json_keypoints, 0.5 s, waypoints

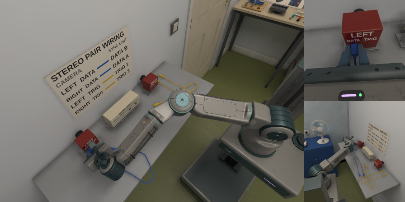R 646 -508 59, 11 -83 -55, -99 -13 -1, 17. Base. Camera 630 -75 821, -40 -46 -80, -72 69 -4
{"arm": {"points": [632.7, -408.3, 124.8, 664.6, -505.2, 58.8, 627.8, -509.9, 58.5]}, "base": [0.0, 0.0, 0.000]}

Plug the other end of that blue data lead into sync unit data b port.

{"arm": {"points": [630.6, -405.7, 132.1, 668.2, -501.6, 66.4, 622.8, -508.3, 66.2]}, "base": [0.1, 0.0, 0.000]}
